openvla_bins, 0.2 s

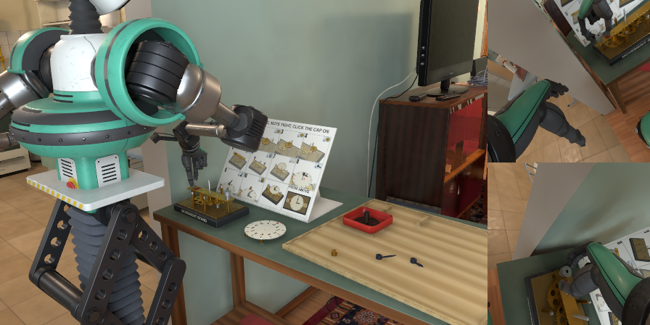R -173 55 1466, 7 96 29, 1 -29 96, 35, tips 15 22 124, 24 72 126, 6 73 125, -10 41 61, -22 40 55. L -432 49 1454, 4 95 29, -68 24 -69, 96, tips 15 12 123, 21 -106 124, 4 -106 125, -13 -107 122, -28 -104 102. Base. Camera 1390, -5 -96 -29

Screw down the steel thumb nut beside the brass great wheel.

128 128 128 125 77 112 95 128 128 128 128 128 128 128 128 128 128 127 129 128 129 129 128 128 128 128 128 128 255 128 128 128 128 128 128 128 128 128 128 128 128 128 128 128 128 128 128
